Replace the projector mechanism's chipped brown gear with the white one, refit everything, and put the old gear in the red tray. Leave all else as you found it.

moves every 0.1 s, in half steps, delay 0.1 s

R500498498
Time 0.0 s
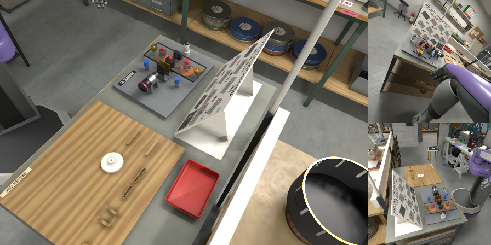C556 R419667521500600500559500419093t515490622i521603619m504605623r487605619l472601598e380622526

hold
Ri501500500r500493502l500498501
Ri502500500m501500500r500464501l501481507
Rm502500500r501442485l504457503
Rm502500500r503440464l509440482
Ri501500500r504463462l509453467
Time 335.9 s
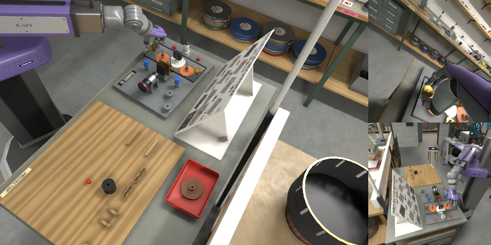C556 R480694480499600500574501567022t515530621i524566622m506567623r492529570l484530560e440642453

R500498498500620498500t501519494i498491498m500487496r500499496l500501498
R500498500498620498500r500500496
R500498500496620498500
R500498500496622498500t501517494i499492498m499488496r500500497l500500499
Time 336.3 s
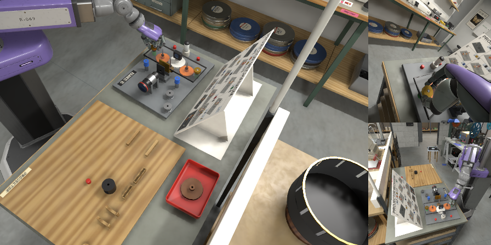C556 R480694481499600501600501494021t515530621i523566623m507567623r492528567l484531558e429642467

R500498498498626498500t501515495i499493499m499490497r500500497
R500500498498624500500t501513496i499495499m499491497r500500497
R500500498498622500500t501510496i499496499m500492497
R498500498496610502500t500504499i500498500m500497499r500500499
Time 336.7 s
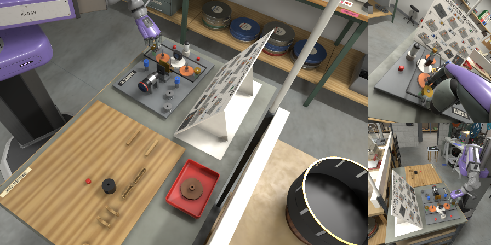C556 R480694481500600502562501422022t515529622i524566623m506567623r492528565l483531556e435642485

R498500498496588502500t500501500i501500500m500501500r500500501
R498500498498534502500t500501500i500501500
R498500498500476502500t500500499m500501500
R496500498500424502500t500499500i499501500m500501500
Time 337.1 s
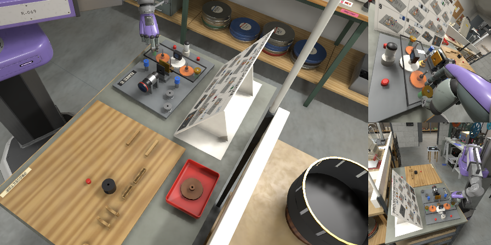C556 R480695481501600500524500403025t515528622i524567623m506568623r492528566l483531556e448643495

R498500498500394502500t500498500i500502500m500502500
R498498498500380500500t500493500i500507500m500506500r500500502l500500502
R498498498500376498500t500493500i500509500m500506500r499501506l500500508
R498496498500376498500i500506500l499500506
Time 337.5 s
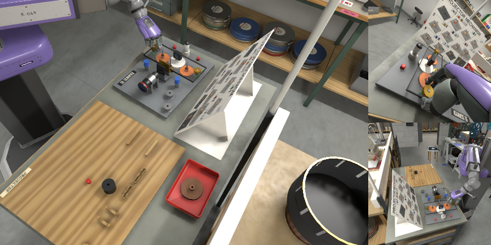C556 R480695481499600500580501440034t515524621i524572623m506572623r492528567l483531558e435642485

R500496496502376498500i500501500r500500505l500500506
R500496496502376498500r500501503l500501507
R500496496502378498500r500501503
R502496498502378498500r500501503l500502505
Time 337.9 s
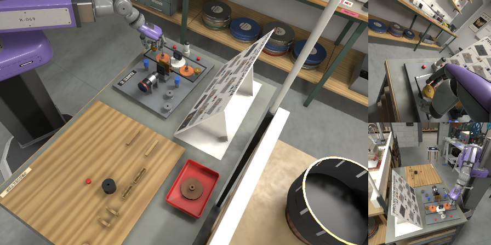C556 R479695481499600499598501518040t515520621i524575623m506575623r492530574l483531566e429642467

R502496498504376500500m500498499r500501503l500502504
R502496498504376500500t500504500i500496500m500495499
R500496498504376500500i500495500m500494500
R500496498504388500500t500504500l500500501
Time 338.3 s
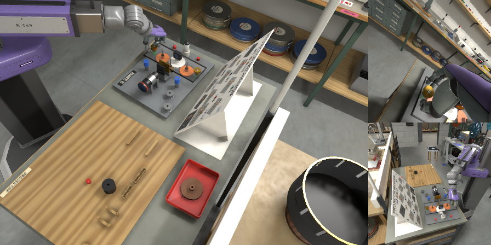C556 R479695481500600499554501584036t515522621i524573623m506572623r492531579l482532570e440642453

R500498498502406500500t500503500i500495500m500496500
R500498498502458502500t500503500i500495500m500497500
R500498498502518502500t500503500
R498498498500572502500t500503500
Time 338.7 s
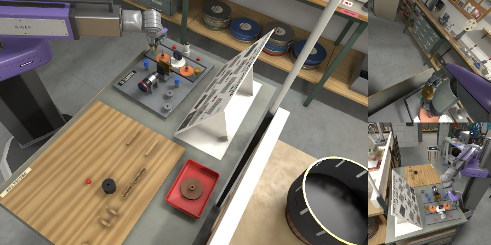C556 R480695481500600500510500599026t515526622i524567623m506567623r492531579l482532571e456643449

R498498498500604500500t500504499i499498499m500497499r500500499
R498498500500618498500t501512496i499493498m500493497r500499496l501499497
R500498498500624498500t502519493i499490497m499488495
R500496498500622498500i499489498r500499496l502499496
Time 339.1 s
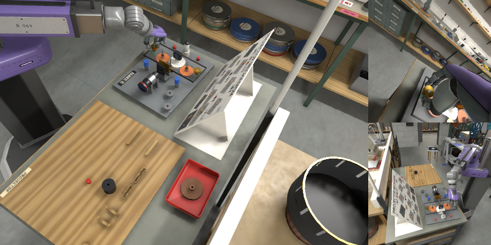C556 R479695481499600500571501570022t515529621i524565622m507567623r492531577l482532569e441643452

R498496498498620498500t502517494m499487496r500499496l502500496
R498496498498620496500r500499496l502500496
R500496498498622498500t501516494i498489497r500499496l501499496
R500496498498622498500t500514495i498490497m500489496r500499496l500499496
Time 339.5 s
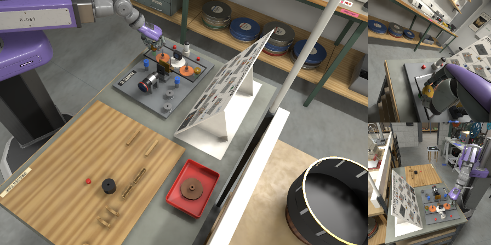C556 R480695481499600501600501497020t516531621i524565623m506567623r492529573l484531564e429642466

R500498498496624498500t499511496i498492498m500491496r500499496l500499496
R500496496496624500500t499509497i498494498m500492497r500499496
R500496496498624500500t499507498i499494499
R500496498498612500500t499504499i500497499m500497499r500500499
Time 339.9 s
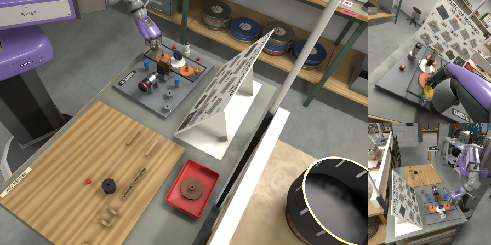C556 R480695481500600501566501425022t516529621i524565622m507566623r492528568l483530559e434643485

R498496498498594500500t500501500i501500500m500501500r500501502l500500501
R498496498498562502500i500501500
Rt500500499i500501500m500501500
Ri499501500m500501500
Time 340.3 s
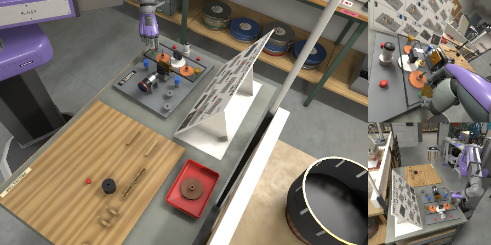C556 R480695481500600500515500401025t516528622i525566623m507568623r492529570l483530560e448643495

R500498498500500500500t500500499i499502500m500502500
R500498498500500500500t500496500i499506500m500506500r500500501l500500502
Rt500492501i499509500m499506500r499501504l499501506
Ri500506500r499501503l500500504
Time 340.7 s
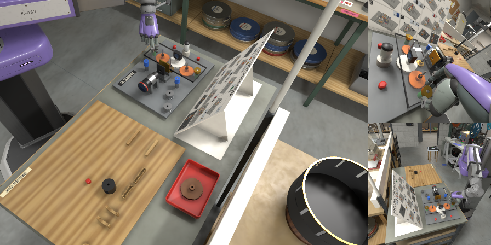C556 R480694481500600500514500401031t516525621i524571623m507572623r492529571l483530561e450643496

Rt499496501r500501503l499502507
R500500500500494500500t499499500r500501503
R500500500500470500500r500501503
R498498500500440500500r500501502l500501502
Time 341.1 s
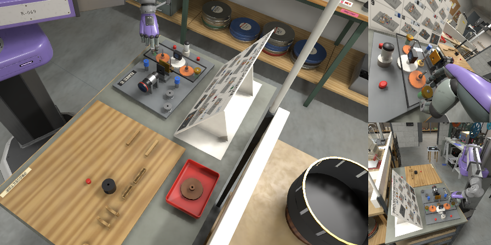C556 R480695481500600500517500401040t515520622i524575623m506575623r492531576l482531568e450643496

R498498498502408500500l500501502
R498498498502388500500r500500501
R498498496500378498500
R496498498500376498500
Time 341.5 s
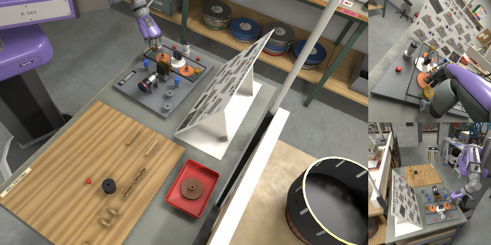C556 R480695481499600500571501430040t515520622i524575623m506575623r492531578l482532570e438642488

R496498498502376498500
R498498498504376500500
R500496496504378498500
R500496498504380498500
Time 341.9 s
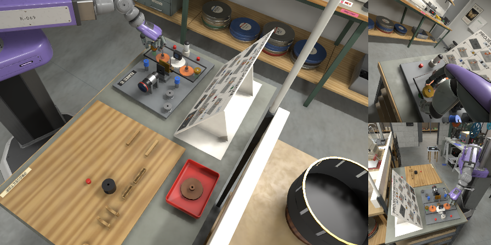C556 R479695481498600499600502504040t515520622i524575623m506575623r492531578l482532570e429642470

R500496498504378498500
R500498498504378500500t500501500m500498500
R502496496504376500500t500504500i500496500m500495500
R502496498504380500500i500493500m500495500
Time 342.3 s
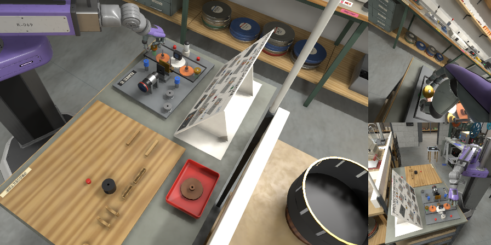C556 R479695481500600498565501576039t515520622i524575623m506574623r492531578l482532570e437642454

R502496498504394500500t500504500i500496500m500495500
R500496498502420502500t500503500i500497500m500496500
R500496498502478502500t500503500i500497500m500497500
R498498500502536502500t500503500
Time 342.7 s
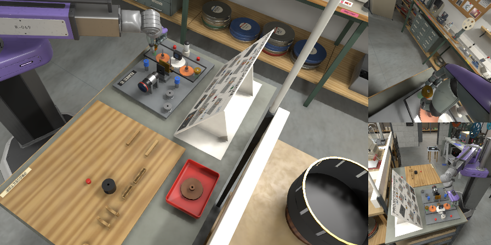C556 R480695480501600499508501600028t515525622i524569623m506567623r492531578l482532570e455643449

R496500500500584502500t500504500i500498500
R496498500500610500500t500505499m500496499r500500499
R498498500500622500500t501513496i499495499m500491497r500499496l501499497
R498496498500624498500t502520493i498490498m500487495l502499496
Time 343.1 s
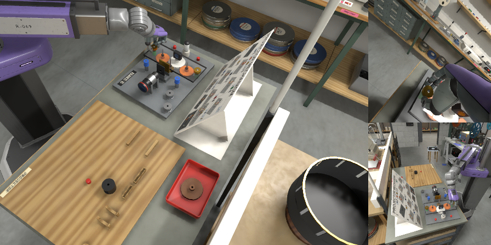C556 R480695481499600500560501580024t515528622i524567623m506567623r492531578l482532570e444643451

R498496498500622498500m499486495r500499496
R498496500498618496500i499490498m499485495r500499496l502500496
R498496500498620498500t502516495i499491498m499487496r500499496l501499496
R498498500498624498500t501514495i499492498m500489496r500499496l501499496
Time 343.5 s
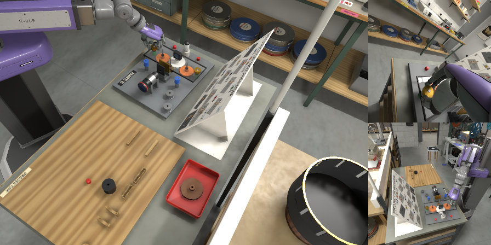C556 R480695481499600500599501512021t515530621i524565623m506566623r492530573l483531564e430642463

R498498500498624498500t501511497i499495499m500490497r500499496l501499496
R498498500498626498500t500507498i499496499m500492497r500499496l501500497
R500498500498626500500t500505498i499497499m499493497r500499496l500500497
R500498498498622500500t500504499i499498500m499494498l500500499
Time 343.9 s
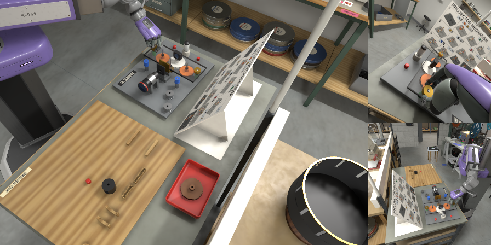C556 R480695481500600501576501435022t516529621i524566623m507567623r492529569l484530559e432642482

R500496498498608500500t500502500i500499500m500498500r500501500l500500501
R498496498498584500500t500501500i501500500m501501500r500501502
R498496498498528502500t500501500i500501500
R498498498498472502500t500500499i500501500m500501500r500500501
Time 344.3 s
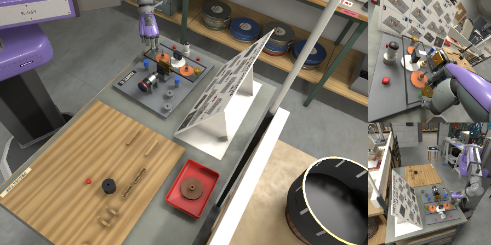C556 R480695481501600500521500402025t515528622i524567623m507568624r492529569l483530559e446643494

R498498498500420502500i500501500m500501500
R498498498500392500500t500498500i500503500m500503500
R500498498500378500500t500493500i500506500m500507500r500500502l500500502
R498498498500376498500t499491500i500506500r499501503l499501505
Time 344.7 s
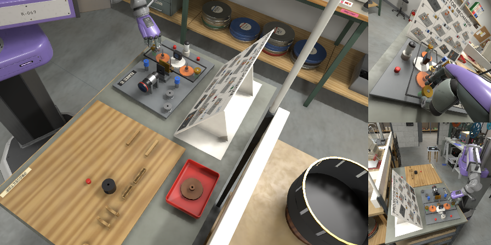C556 R480695481499600500568501427029t516526622i524569623m507570624r492529570l483530560e438642489

R498498498502376498500t499495500m499504499r499502505
R498498498502376498500r499502505l500500503
R500498496502378498500r500501503l500500505
R502496496502380498500r500501503l500501506
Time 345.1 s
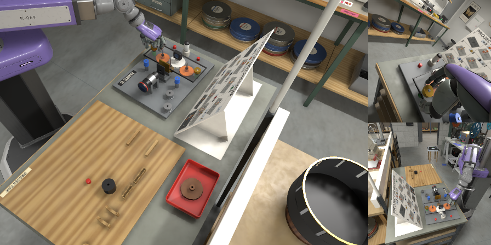C556 R479695481498600499600502501040t515520622i524574623m506575623r491531575l483531565e429642471

R502496496504380498500i499501500l499502504
R502496498504376500500t500501500i499499500r500500501l500502503
R502496500504376500500t500504500i500495500m500496500l500501502
R502496500504376500500t500504500m500493500
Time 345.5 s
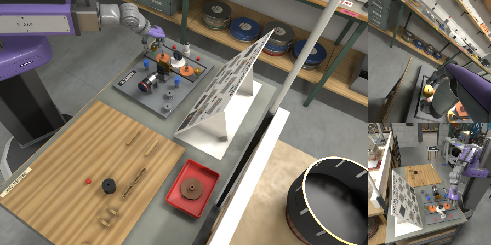C556 R479695481500600498569502573039t515520622i523574623m506575623r491532578l482532570e436642455

R502496498504390500500t500504500i500495500m500496500
R502496498502410502500t500503500i500495500m500496500
R500498498502442502500t500503500m500496500
Rt500503500i500498500
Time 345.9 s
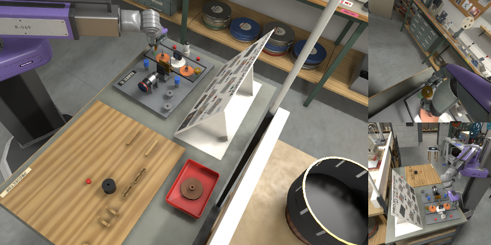C556 R480695480501600499507501600028t515525622i524567623m506569623r491532579l482532570e455643449

R498498498t500504500
Rt500504499i499496499l501500500
Rt501510497i499492498m500495498r500499496l501499497
R498498498500510500500t501513496i499491498m500493497l501499496
R498498500500536500500i499491498r500499496l502499496
